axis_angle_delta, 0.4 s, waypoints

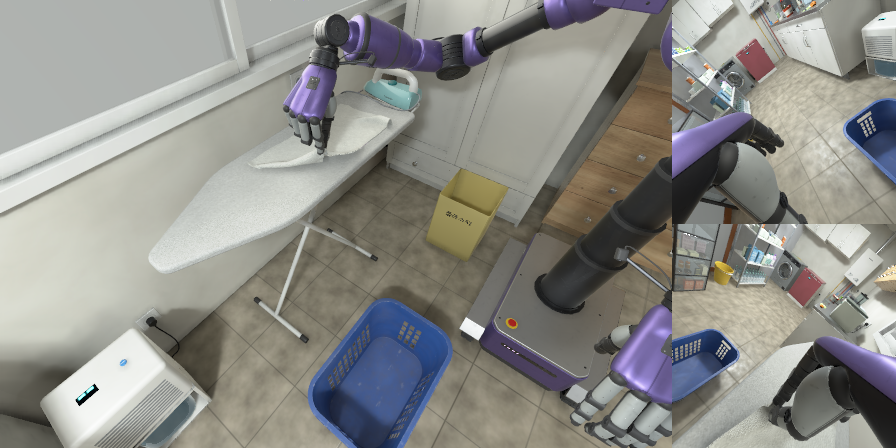R 536 -934 963, 1 -1 -100, 98 21 0, 0, tips 27 57 218, 31 83 218, 11 79 109, -18 74 98, -39 74 89. L 662 -5 791, 0 0 -100, -100 0 0, 168, tips 26 18 216, 37 -182 218, 7 -183 219, -22 -184 213, -49 -181 180. Camera 1195 -330 1591, -51 -42 -75, -62 78 -1

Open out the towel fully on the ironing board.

right position: -5.0 -6.6 3.9; rotation: 0.04 0.06 1.00 5.6; thumb: 0.3 3.6 -1.2; index: 0.4 -2.8 -1.3; middle: 0.0 0.0 0.0; ring: 0.0 0.1 -0.1; little: 0.1 0.0 0.0
left position: 0.0 0.0 0.0; rotation: -0.38 -0.92 0.11 0.1; index: 0.0 0.0 0.0; middle: 0.0 0.0 0.0
